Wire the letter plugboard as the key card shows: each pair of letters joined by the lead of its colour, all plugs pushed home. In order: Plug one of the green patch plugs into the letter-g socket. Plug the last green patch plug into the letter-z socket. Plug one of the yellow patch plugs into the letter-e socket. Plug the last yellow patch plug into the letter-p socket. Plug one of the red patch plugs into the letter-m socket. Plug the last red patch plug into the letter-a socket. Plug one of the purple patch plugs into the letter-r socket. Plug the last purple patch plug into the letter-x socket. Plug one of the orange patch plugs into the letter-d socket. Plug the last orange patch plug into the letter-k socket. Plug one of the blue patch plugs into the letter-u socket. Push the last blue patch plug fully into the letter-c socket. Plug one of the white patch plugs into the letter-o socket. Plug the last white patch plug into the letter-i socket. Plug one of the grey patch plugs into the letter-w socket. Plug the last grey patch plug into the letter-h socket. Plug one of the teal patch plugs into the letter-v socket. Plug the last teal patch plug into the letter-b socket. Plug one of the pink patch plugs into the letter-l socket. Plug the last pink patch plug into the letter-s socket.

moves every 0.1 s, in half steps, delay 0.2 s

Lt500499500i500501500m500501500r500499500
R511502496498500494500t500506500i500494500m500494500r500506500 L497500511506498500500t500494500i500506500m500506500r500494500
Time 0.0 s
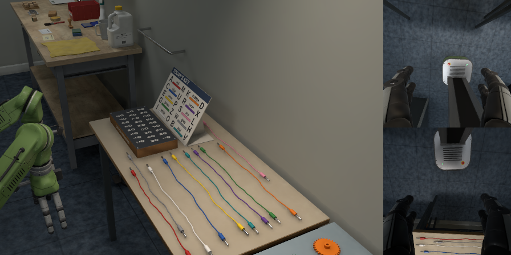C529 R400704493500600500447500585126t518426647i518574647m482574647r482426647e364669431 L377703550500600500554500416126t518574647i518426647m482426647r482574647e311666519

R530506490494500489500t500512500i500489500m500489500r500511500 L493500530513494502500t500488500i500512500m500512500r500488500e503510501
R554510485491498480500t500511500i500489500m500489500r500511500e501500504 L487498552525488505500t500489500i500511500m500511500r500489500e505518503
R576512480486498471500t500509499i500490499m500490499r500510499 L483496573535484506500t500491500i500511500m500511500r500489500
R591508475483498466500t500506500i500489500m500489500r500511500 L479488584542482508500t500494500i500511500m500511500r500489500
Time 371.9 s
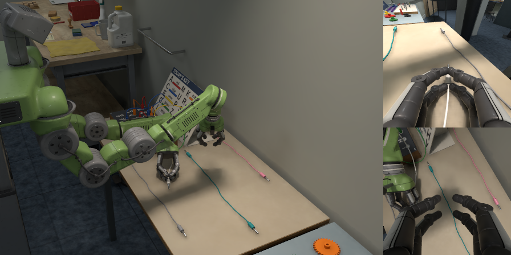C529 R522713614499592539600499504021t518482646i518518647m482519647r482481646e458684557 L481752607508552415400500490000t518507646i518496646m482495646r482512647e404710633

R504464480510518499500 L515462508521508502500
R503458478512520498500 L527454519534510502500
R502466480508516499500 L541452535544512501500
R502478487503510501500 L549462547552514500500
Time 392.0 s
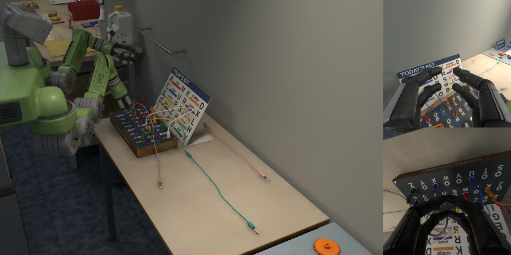C529 R432720691536593511471500596000t518489646i518505645m482509647r482492647e405679609 L435669726594531485484500401021t518518647i518482647m482481646r482519647e364675663

Ri500505500
Ri500505501
Ri500506501m500489495r500511495
hold
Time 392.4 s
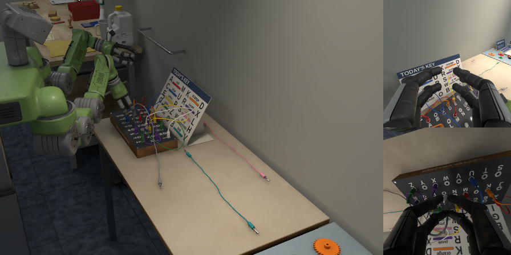C529 R432720691536593511471500596008t518486647i518510646m482509647r482492647e405679609 L435669726594531485484500401021t518518647i518482647m482481646r482519647e364675663

hold
hold
hold
R500498494
hold
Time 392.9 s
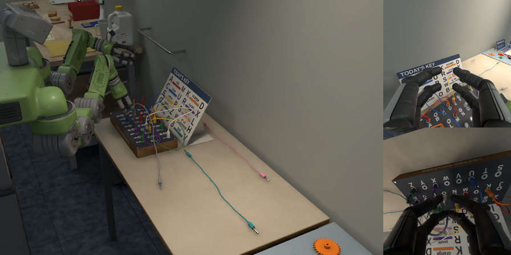C529 R432720691536593511471500596012t518486647i518514647m482509647r482492647e405679609 L435669726594531485484500401021t518518647i518482647m482481646r482519647e364675663

hold
hold
R494514494501500496500
R492530494499500492500
R489536493499500492500
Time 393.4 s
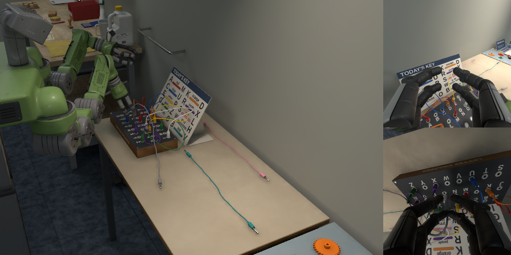C529 R432720691536592511471500596012t518486647i518514647m482509647r482492647e405681608 L435669726594531485484500401021t518518647i518482647m482481646r482519647e364675663

R490534495499500492500
R492532494
R496522495
R499518496
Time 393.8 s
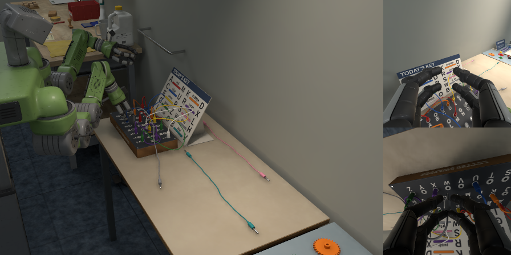C529 R430728691542590510471502596012t518486647i518514647m482509647r482492647e402685607 L435669726594531485484500401021t518518647i518482647m482481646r482519647e364675663

R501514496
R501512496
R499516496
hold
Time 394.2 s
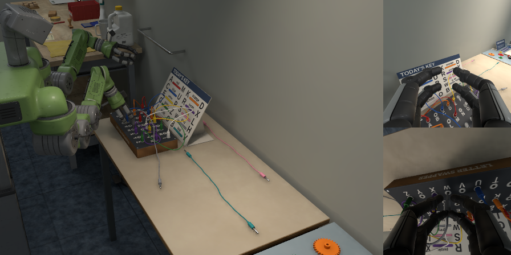C529 R430731691542590511471502596012t518486647i518514647m482509647r482492647e402687607 L435669726594531485484500401021t518518647i518482647m482481646r482519647e364675663

hold
hold
R500506494
R500498494m500493498r500507498
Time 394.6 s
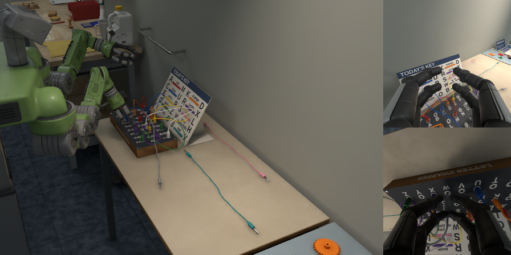C529 R430732691543590511471502596012t518486647i518514647m482509646r482492646e402686607 L435669726594531485484500401021t518518647i518482647m482481646r482519647e364675663

R500490494
R500486494r500507497
R499486496m500493497
hold
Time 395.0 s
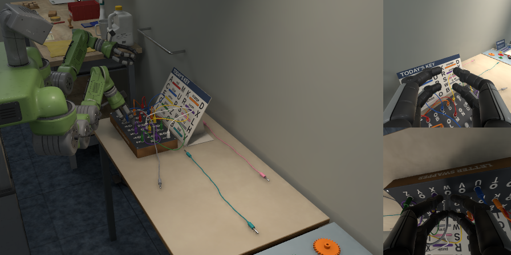C529 R430730691542590511471502596012t518486647i518514647m482510647r482492647e402686607 L435669726594531485484500401021t518518647i518482647m482481646r482519647e364675663

hold
hold
R498500494502500499500
R496502493504500499500
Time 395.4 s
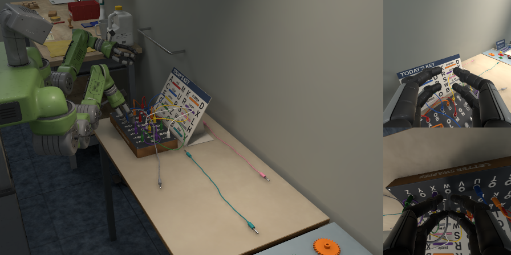C529 R430729691542590511471502596012t518486647i518514647m482510647r482492647e402685607 L435669726594531485484500401021t518518647i518482647m482481646r482519647e364675663

hold
R497500497
R497504497
R499510496
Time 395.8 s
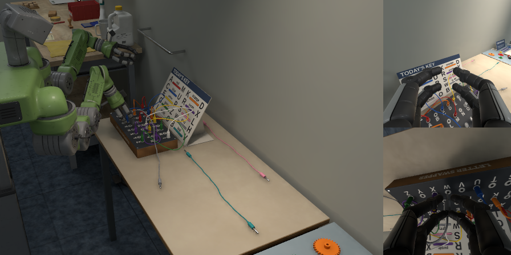C529 R430730690542590512471501596012t518486647i518514647m482510647r482492647e402688606 L435669726594531485484500401021t518518647i518482647m482481646r482519647e364675663

R499512496
R499512496
hold
hold
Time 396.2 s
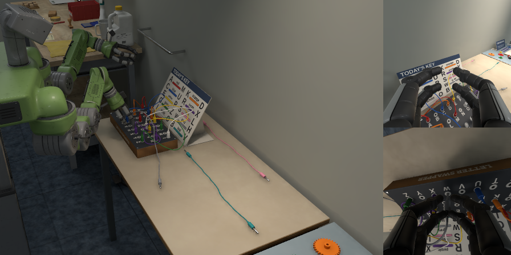C529 R430732690542590512471501596012t518486647i518514647m482510647r482492647e402689606 L435669726594531485484500401021t518518647i518482647m482481646r482519647e364675663

hold
R501510496
R501524496
R501530496
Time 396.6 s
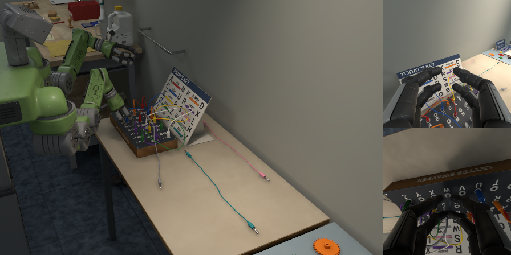C529 R430733690542590512471501596012t518486647i518514647m482510647r482492647e402689606 L435669726594531485484500401021t518518647i518482647m482481646r482519647e364675663

R501532497
R503534497m500496499
R505538494r500505499
R505530494
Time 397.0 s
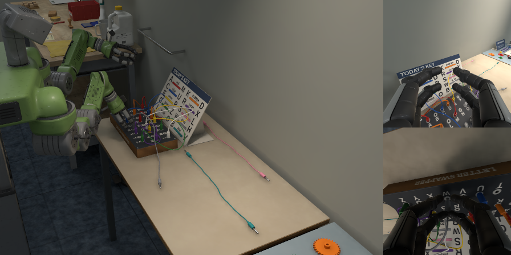C529 R430738691543589513471500596012t518486647i518514647m482509646r482492646e402690606 L435669726594531485484500401021t518518647i518482647m482481646r482519647e364675663

R505524494
Rr500505498
R503520495
R500508494
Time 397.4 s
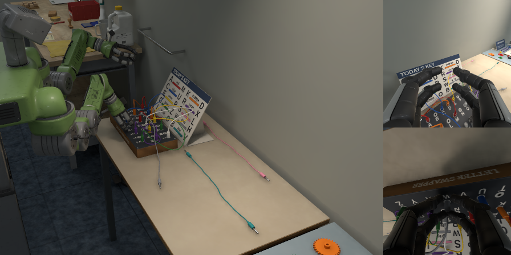C529 R430739691544589513471500596012t518486647i518514647m482509646r482492646e402691606 L434669726594531485484500401021t518518647i518482647m482481646r482519647e364675664

R498494492
R498492492
Rm500495499
hold
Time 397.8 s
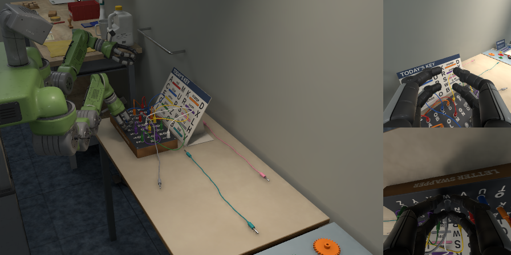C529 R430739691543590512471501596012t518486647i518514647m482510647r482492646e402691606 L435670727594531485484499401021t518518647i518482647m482481646r482519647e364675664

Rr500504499
Rr500503499
Rm500495498
R501494496t500497500i500503500m500508499r500488501
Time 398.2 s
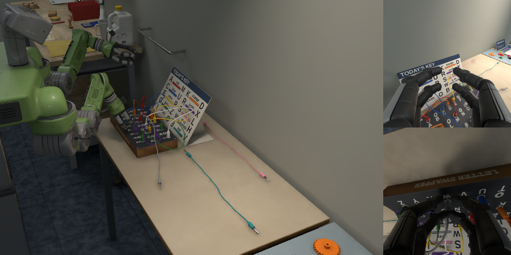C529 R430739690542590512471501596012t518486647i518514647m482510647r482492646e402691606 L435669726594531485484500401021t518518647i518482647m482481646r482519647e364675663

R501490496t500496500i500504500m500511499r500485501
R498482494m500511499r500487500
R496470495500502500500m500504500r500496500
R503452489499506504500m500500501r500501500
R515430481497514511500m500498501
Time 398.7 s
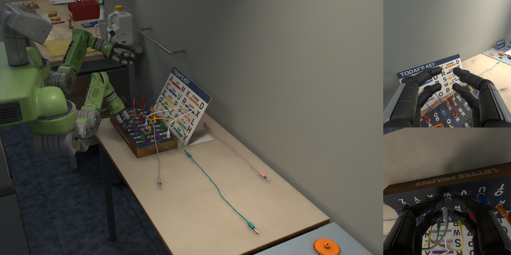C529 R430736690542590512471501596020t518482647i518518647m482520646r482479646e402690606 L435669726594531485484500401021t518518647i518482647m482481646r482519647e364675663

R535424470497526518500r500502500 L510500491
R556436459495538525500 L527502481501504502500e513516502
R570454450497544530500 L550508467501508504500e523526507
R578468448500546534500 L570514457502512508500
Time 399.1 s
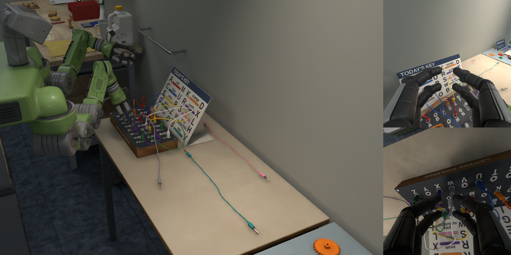C529 R434723686535594506485500599020t518482647i518518647m482519647r482481647e409680607 L436669725594531485484500401021t518518647i518482647m482481646r482519647e366676663

R581484445502546533500 L579518445504516511500
R584490442504546532500 L582524434504520513500
R586496441506546532500 L579532426505522515500
R588502439508546531500 L574538422505524515500
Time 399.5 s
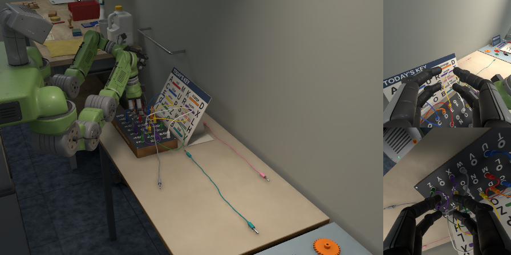C529 R450717675512599499518499598020t518482647i518518647m482519647r482482647e424674603 L452673716589538476474500404021t518518647i518482647m482481646r482519647e374678662

R589504436512544530500 L566542418507526515500
R590506434515544529500 L559546414506526513500
R591506431517542526500 L549548409506528513500
R589506430518540524500 L539550406506528511500
